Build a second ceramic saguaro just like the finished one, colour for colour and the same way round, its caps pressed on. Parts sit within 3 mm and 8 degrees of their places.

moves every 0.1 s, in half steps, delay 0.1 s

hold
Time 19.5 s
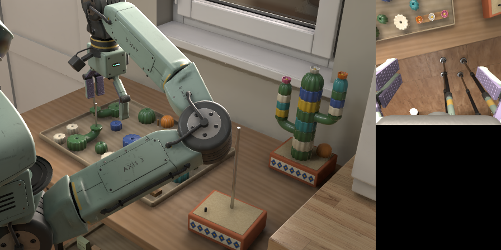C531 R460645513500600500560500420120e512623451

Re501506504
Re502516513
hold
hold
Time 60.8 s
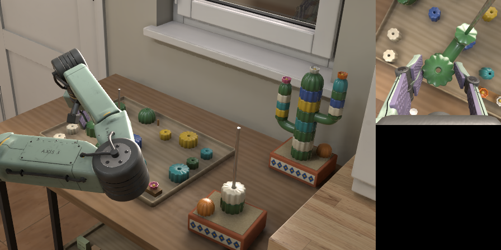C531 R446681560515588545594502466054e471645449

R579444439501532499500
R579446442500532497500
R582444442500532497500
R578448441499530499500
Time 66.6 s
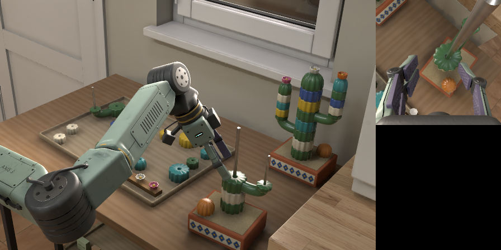C531 R523673502551586503506499400069e454641422

R446532586
R447538589
R451540585e543508557
R452542586501500501500e544514564
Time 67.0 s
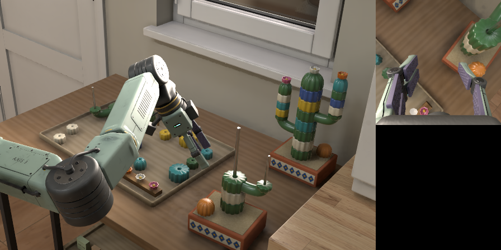C531 R511679520551586502506499400069e462641433

R455546583
R457544577
R468538557
R479530538
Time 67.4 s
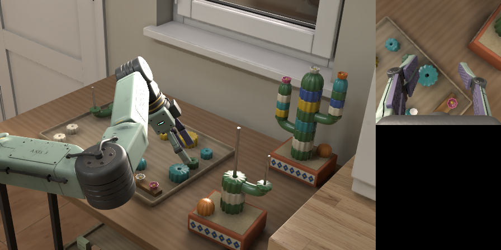C531 R502689537550586502506499400069e470643447

R490516518
hold
R500500500
hold
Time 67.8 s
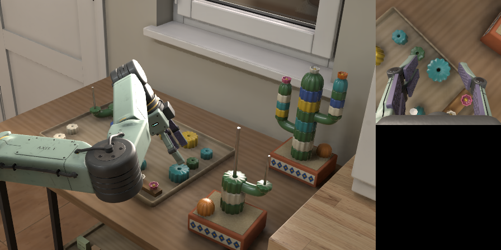C531 R500692541550586503506500400069e471644449

R500504500
R501518499
R501534499
R501544499
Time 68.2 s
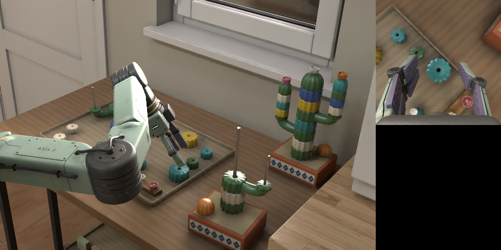C531 R500696541550586503506500400069e471645449

R500546500e503530500
R500540500
R500528500500500500479
R499516499
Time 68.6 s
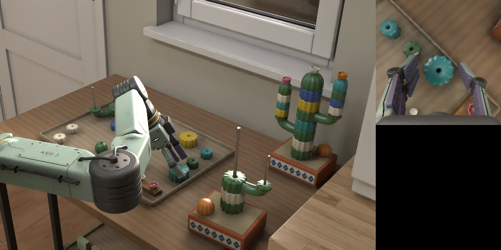C531 R500704540550586503506500400069e471650449

R500506500
R500502500
hold
hold
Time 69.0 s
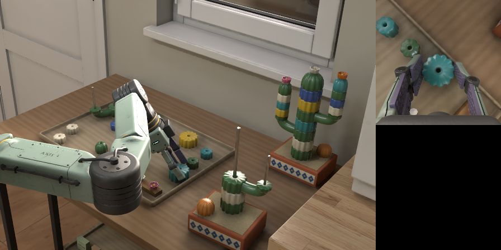C531 R500705540550586503506500400054e471651449

hold
hold
R503478497
R507454490
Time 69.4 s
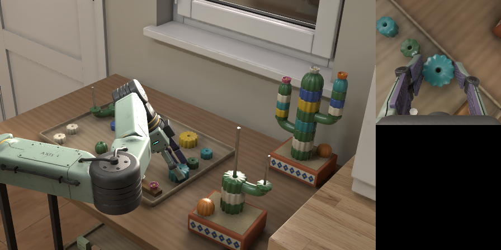C531 R500704540550586503506500400054e471650448

R516426477500504500500
R525412466500506500500
R530404457500508500500e480460471
R534404450500510500500e479464473
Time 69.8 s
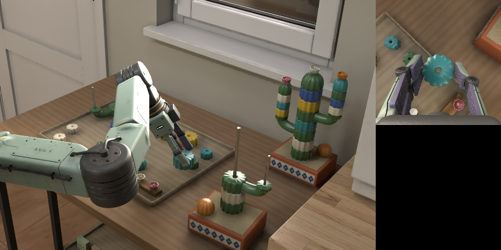C531 R505686534550587501502500400054e468641443

R537406447500510500500e477464471
R541406445499510499500e479460478
R541410443499510499500
R541412443499510499500
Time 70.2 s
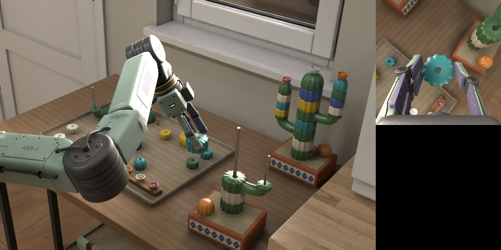C531 R513666522550587497495500400054e463633438

R541414443499510499500
R541414443499510499500
R541414443500510500500
R539412441500510500500
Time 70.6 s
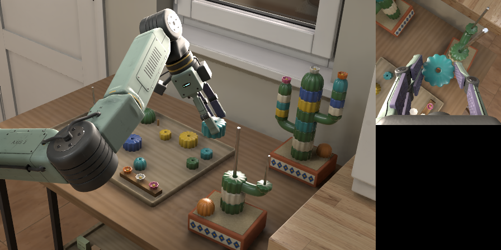C531 R522647509549587494488499401054e459625435

R541410440500512497500
R540416444500510497500
R533430454499508499500
R526446465499506499500e504490514
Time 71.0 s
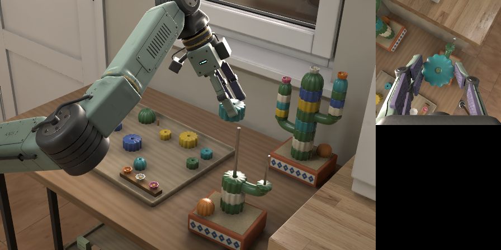C531 R530629497549587490481500402054e456617436

R515472481e508504510
R505494494499502499500e503502503
Re501500501
hold
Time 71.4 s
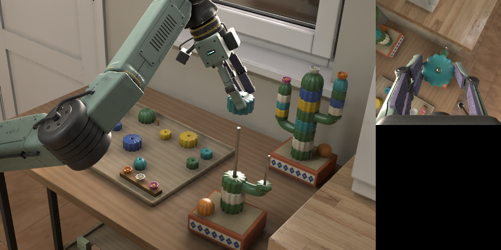C531 R532626495549586489479499402054e457618438

R499504501
R500520500
R500540497500498500500
R500548497
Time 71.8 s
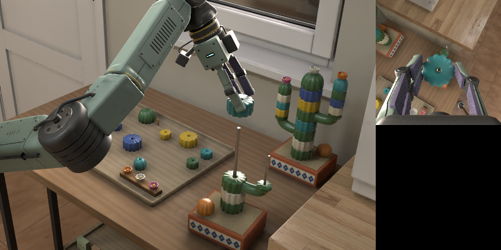C531 R532630495549586489480499402054e457620436

R501540499
R500528500
R500518500
R500514500
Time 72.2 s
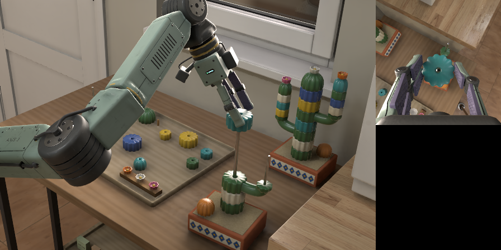C531 R532637495550586489480499402054e457624434

R500512500
R500508500
hold
hold
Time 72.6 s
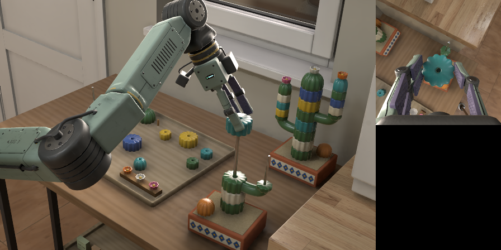C531 R532639495549586489480499402054e457625433

hold
R500516500
R500534500
R500554500
R500570500e489516477
